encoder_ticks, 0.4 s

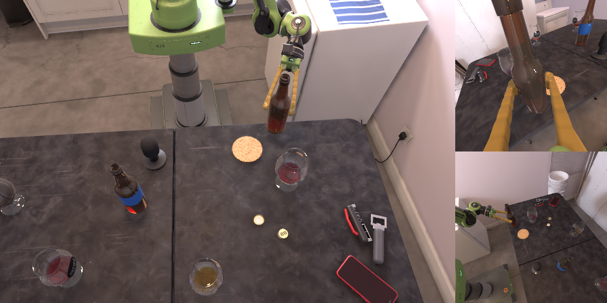R joints -46 30 157 -64 73 83, 621 281 141, 82 -38 -43, -42 -91 -1, 61. Torso joints 330. Camera 1235 26 962, -51 8 -86, 15 99 0
1524,2385,3838,1318,2874,2988,61,330

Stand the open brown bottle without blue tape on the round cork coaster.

1523,2357,3811,1312,2872,2990,52,330
